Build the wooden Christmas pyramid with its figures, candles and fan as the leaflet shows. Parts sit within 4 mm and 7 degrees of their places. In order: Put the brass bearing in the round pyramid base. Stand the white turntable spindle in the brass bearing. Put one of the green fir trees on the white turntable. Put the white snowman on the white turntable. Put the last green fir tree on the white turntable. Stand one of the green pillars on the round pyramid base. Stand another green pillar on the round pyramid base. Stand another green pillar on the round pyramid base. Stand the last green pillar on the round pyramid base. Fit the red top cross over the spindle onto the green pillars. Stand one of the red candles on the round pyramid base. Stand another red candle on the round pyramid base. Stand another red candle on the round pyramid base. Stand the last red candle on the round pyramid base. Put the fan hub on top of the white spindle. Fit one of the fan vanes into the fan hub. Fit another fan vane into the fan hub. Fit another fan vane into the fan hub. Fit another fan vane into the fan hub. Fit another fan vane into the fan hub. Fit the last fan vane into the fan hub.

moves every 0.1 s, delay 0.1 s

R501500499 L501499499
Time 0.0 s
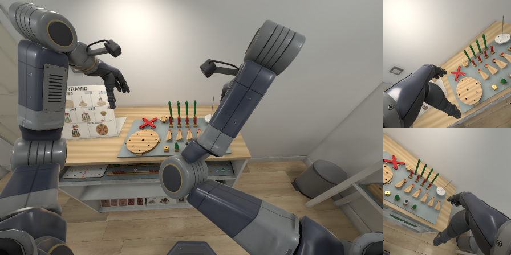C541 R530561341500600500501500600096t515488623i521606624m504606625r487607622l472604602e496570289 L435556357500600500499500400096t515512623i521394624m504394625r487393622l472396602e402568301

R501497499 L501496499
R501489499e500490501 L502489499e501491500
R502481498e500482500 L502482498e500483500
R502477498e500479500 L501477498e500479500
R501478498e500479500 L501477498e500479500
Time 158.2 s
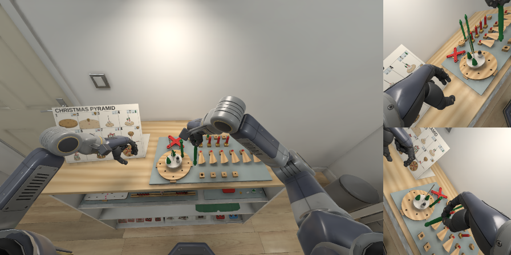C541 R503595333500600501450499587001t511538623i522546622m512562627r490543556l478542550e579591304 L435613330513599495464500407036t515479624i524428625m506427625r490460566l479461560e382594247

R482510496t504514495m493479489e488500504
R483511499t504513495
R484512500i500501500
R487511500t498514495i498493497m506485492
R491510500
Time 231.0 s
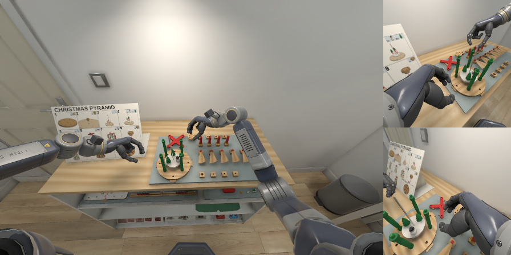C542 R501612362453586480455495589033t515522624i524571625m506571626r490540566l479539560e571613290 L441618333555582484472500404031t515476624i524430625m506430625r490460566l479461560e376542253

R491502517507491486500e494474523
R491502516507491486500
R490504516507491487500
R488508516507492488500
R485513517507493490500
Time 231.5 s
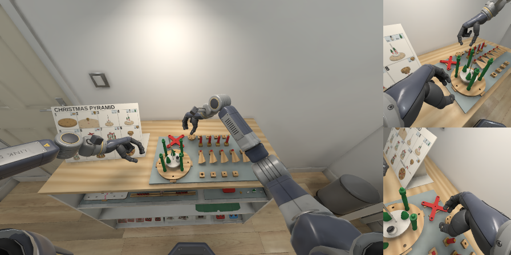C542 R498616374481597486438499579033t515522624i524571625m506571626r490540566l479539560e568600304 L443619334555582485473500404031t515476624i524430625m506430625r490460566l479461560e378543254

R481518517507494492500
R480523517507494493500
R480525516507494494500
R482525513507495495500
R485523510506496496500
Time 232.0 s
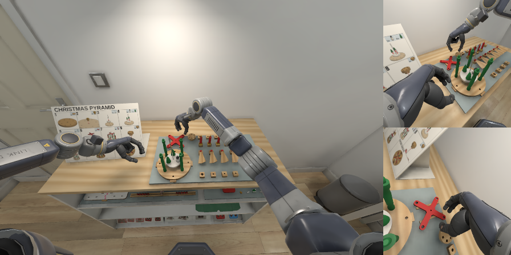C542 R486629385498600497428500570033t515522624i524571625m506571626r490540566l479539560e554594309 L443619334555582485473500404031t515476624i524430625m506430625r490460566l479461560e378543254

R490520506
R495516503
R499512501
R500507500501500500500
R501503499
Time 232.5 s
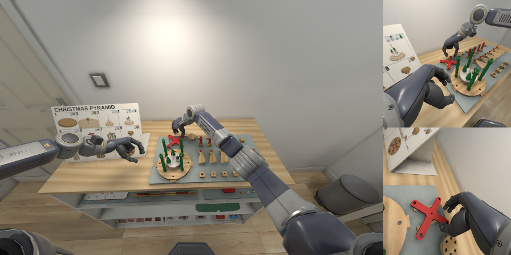C542 R483637388500600500427500568033t515522624i524571625m506571626r490540566l479539560e549594309 L443619334555582485473500404031t515476624i524430625m506430625r490460566l479461560e378543254

hold
hold
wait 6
R501500498
R501502498
R501504498
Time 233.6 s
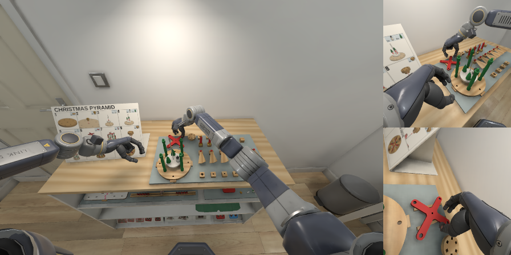C542 R483638388500600501427500568033t515522624i524571625m506571626r490540566l479539560e549595308 L443619334555582485473500404031t515476624i524430625m506430625r490460566l479461560e378543254

R501505498
R501505497
R501505497
R501505498
R501505498
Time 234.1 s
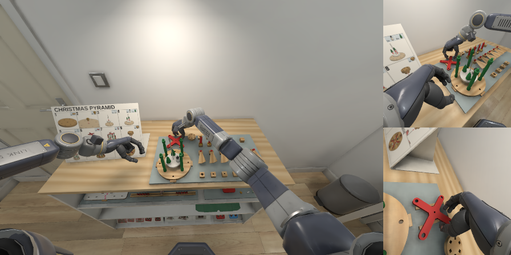C542 R483642387500600500427500568033t515522624i524571625m506571626r490540566l479539560e549596308 L443619334555582485473500404031t515476624i524430625m506430625r490460566l479461560e378543254

R501504498
R501504498
R500504498
R500504498
R501504498
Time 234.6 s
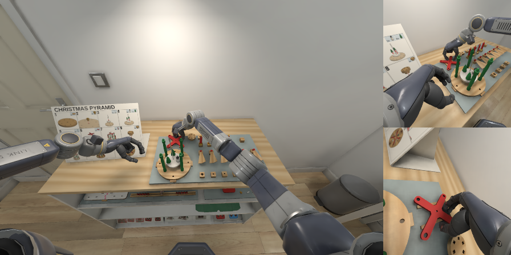C542 R483644387500600500427500568033t515522624i524571625m506571626r490540566l479539560e549597307 L443619334555582485473500404031t515476624i524430625m506430625r490460566l479461560e378543254

hold
R501501499
hold
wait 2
Rt500505500i500495500m500494500
hold
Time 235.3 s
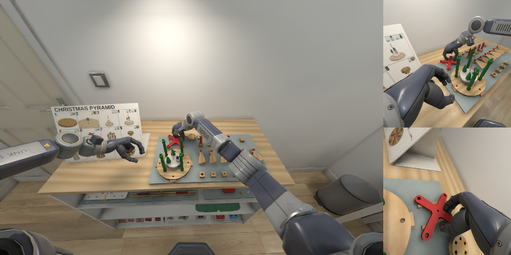C542 R483646387500600500427500568033t515522624i524571625m506571626r490540566l479539560e549598307 L443619334555582485473500404031t515476624i524430625m506430625r490460566l479461560e378543254

Ri500495500m500494500
Rt500504500i500495500m500494500
Rt499504500i500495500m500494500
Ri500495500m500494499
Rt500499500i500495500m500500499
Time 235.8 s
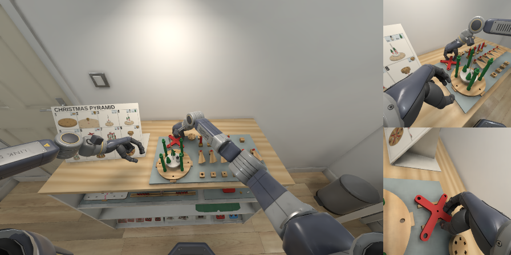C542 R483646387500600501427500568019t515528624i524563625m506562626r490540566l479539560e549598307 L443619334555582485473500404031t515476624i524430625m506430625r490460566l479461560e378543254

Rt501503500i500499500m500497499
Rt501511497i499497499m500494498r500500498l500500498
Rt502518495i498494498m499491497r500500497
Rt502520494i498492497m499490496l501500497
Ri499491497m499489496r500500497
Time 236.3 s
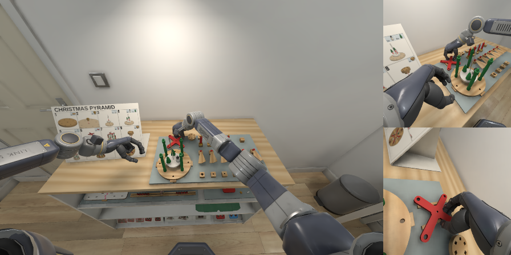C542 R483645387500600501427500568016t515530624i524561626m507561626r490540564l479539558e549597307 L443619334555582485473500404031t515476624i524430625m506430625r490460566l479461560e378543254

Rr500500497l501500497
R502499499
R502498499r500500497l500500498
R502496499i498491497r500501497l500500498
R502494499
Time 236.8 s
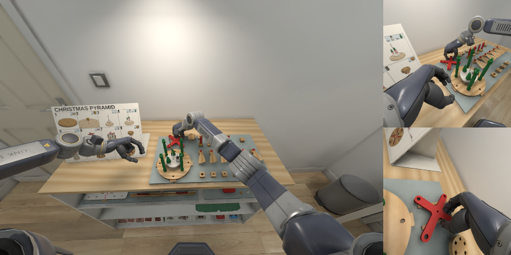C542 R483645387500600500427500568015t515531624i524561625m506561626r490540560l479539554e549597307 L443619335555582485473500404031t515476624i524430625m506430625r490460566l479461560e378543254

R502493499m499488495r500501498l500501498
R502493499
R501494498
R500496499t501516495i499492497m500491496r500501499l500501499
R500497499t501513496i499493498m500493497
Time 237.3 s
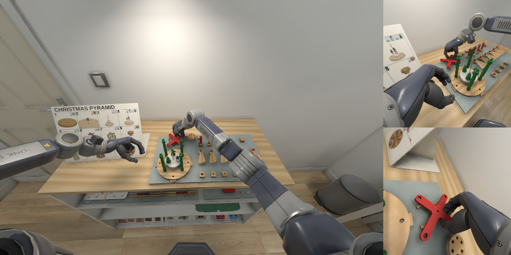C542 R483643387500600500427500568015t515531624i523561625m506560626r490541558l479540552e549597307 L443619334555582485473500404031t515476624i524430625m506430625r490460566l479461560e378543254

Rr500501499l500501499
Ri499494498r500501499
hold
hold
R501494498
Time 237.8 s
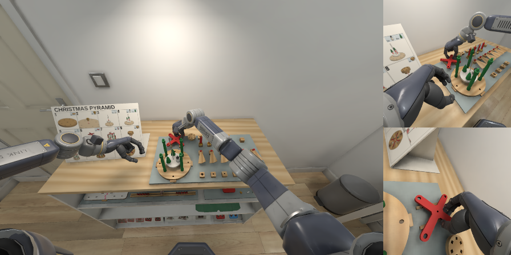C542 R483642387500600500427500568015t515530624i523561625m506560626r490542556l478541551e549597307 L443619334555582485473500404031t515476624i524430625m506430625r490460566l479461560e378543254

R501487498
R502480498e503490505
R502475497499500500500
R501470497
R499467495
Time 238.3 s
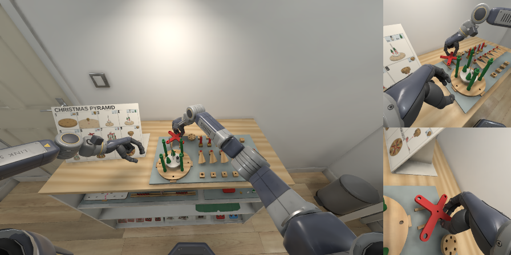C542 R481633387500600500427500569015t515530624i523561625m506560626r490542556l478541551e548592309 L440618335555582484472500404031t515476624i524430625m506430625r490460566l479461560e376542255

R500466495
R501465495t500513496r499501500
R502465495
R503465494
R502466492
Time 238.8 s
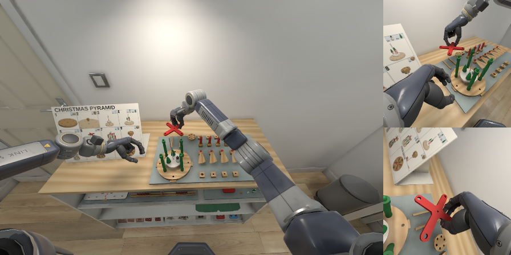C542 R481613384500600500427500569015t515530624i523561625m506560626r490543556l478542551e549585312 L440618335555582484472500404031t515476624i524430625m506430625r490460566l479461560e376542255

R502468488e505487504
R501469484501499500500
R501471481501498500500
R502473478501498500500
R502474476501498500500
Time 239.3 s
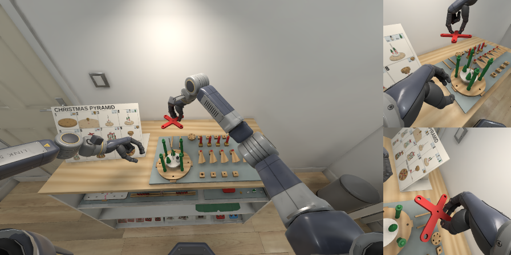C542 R483598378500600501426499567015t515530624i523561625m506560626r490543556l478542551e555582313 L443619334555582485473500404031t515476624i524430625m506430625r490460566l479461560e378543254

R503476475501498500500t500515496i499493498m500492496
R502480474501498500500t500517495m500491496
R501486475t501519494i499492497m500490495
R501492476
R499497475e505503499
